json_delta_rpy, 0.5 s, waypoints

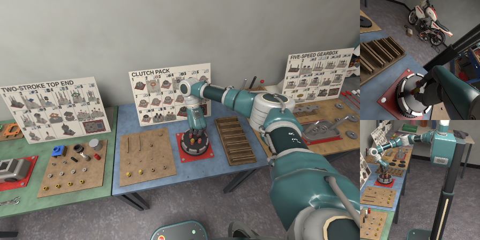R 503 -181 903, 1 -1 -100, -99 -13 0, 2, tips 14 34 125, 16 58 127, 7 44 74, -10 40 66, -21 39 59. Base. Head -11 53. Camera 127 -17 1527, 59 -11 -80, -19 -98 0

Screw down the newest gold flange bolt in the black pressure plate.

{"arm": {"position": {"x": 0.4, "y": 0.3, "z": -2.0}, "rotation": {"roll": 0.4, "pitch": -0.4, "yaw": -55.7}, "grip": 0.00, "thumb": {"thumb_x": 1.9, "thumb_y": 12.5, "thumb_z": -4.6}, "index": {"index_x": 2.2, "index_y": -11.9, "index_z": -5.2}, "middle": {"middle_x": 0.0, "middle_y": 0.1, "middle_z": -4.7}, "ring": {"ring_x": 0.0, "ring_y": 0.0, "ring_z": -4.8}, "little": {"little_x": 1.1, "little_y": 1.0, "little_z": -4.7}}, "base": {"forward": 0.0, "left": -0.1, "turn_left": 0.0}}
